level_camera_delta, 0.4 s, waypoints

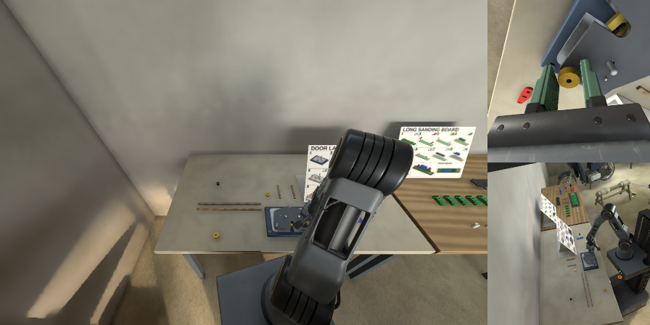R 286 685 345, 0 100 0, -69 0 72, 31. Base. Camera 1615, 0 68 73, 100 0 0

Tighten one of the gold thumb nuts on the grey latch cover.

R501500500500499500469 B500500500
